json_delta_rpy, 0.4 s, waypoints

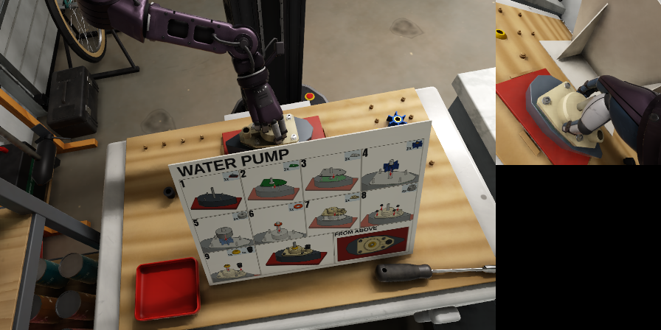R 446 -207 97, 0 0 -100, 100 3 0, 52, tips 13 7 105, 20 72 105, 5 72 105, -8 33 51, -18 33 46. Base. Camera 846 -351 737, -46 8 -88, 37 92 -11

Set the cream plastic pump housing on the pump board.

{"arm": {"position": {"x": 1.3, "y": 0.0, "z": 10.6}, "rotation": {"roll": 0.0, "pitch": 0.0, "yaw": -0.1}, "grip": 0.48, "thumb": {"thumb_x": -1.0, "thumb_y": 10.0, "thumb_z": -1.0}, "index": {"index_x": -1.0, "index_y": -5.6, "index_z": 0.0}, "middle": {"middle_x": 0.4, "middle_y": -8.3, "middle_z": -0.8}, "ring": {"ring_x": 0.1, "ring_y": 0.9, "ring_z": -3.2}, "little": {"little_x": -0.1, "little_y": 1.0, "little_z": -1.9}}}
